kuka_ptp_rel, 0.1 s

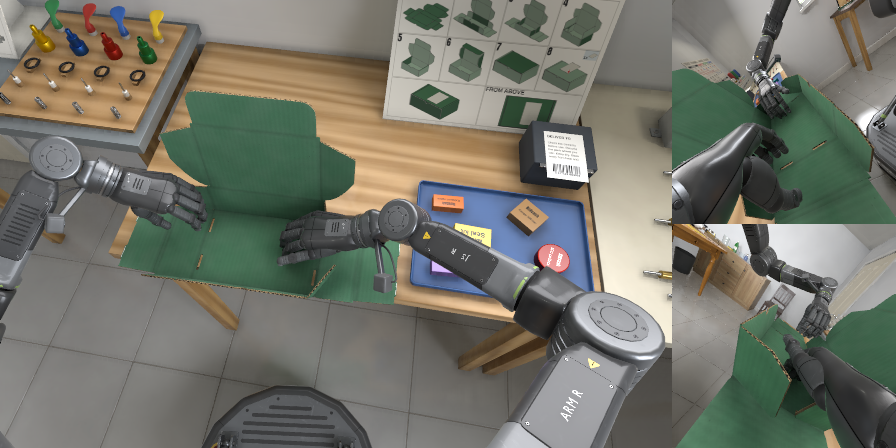R joints 66 47 -88 94 -52 37 109, 436 -75 802, -1 36 -93, 10 93 35, 0, tips 56 104 74, 21 89 126, 3 88 124, -13 91 122, -32 97 106. L joints 43 34 -29 83 92 -87 -67, 478 166 847, 0 -22 -98, 6 97 -22, 53, tips 15 -11 125, 21 -79 126, 4 -81 126, -13 -76 122, -28 -81 110. Torso joints 270. Base. Camera 134 -151 1528, 46 3 -89, 4 -100 -1

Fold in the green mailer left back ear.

R: SET_middle({middle_x 1.6, middle_y 1.3, middle_z 0.8})
L: PTP_REL {A1 -0.46, A2 0.43, A3 1.89, A4 -2.94, A5 2.23, A6 -0.36, A7 -2.51}
L: GRIP(34.4)
L: SET_thumb({thumb_x 0.0, thumb_y -3.1, thumb_z 0.0})
L: SET_index({index_x 0.0, index_y 4.3, index_z 0.0})
L: SET_middle({middle_x 0.0, middle_y 4.2, middle_z 0.0})
L: SET_ring({ring_x 0.0, ring_y 1.5, ring_z 0.0})
L: SET_little({little_x 0.0, little_y 3.0, little_z 0.3})
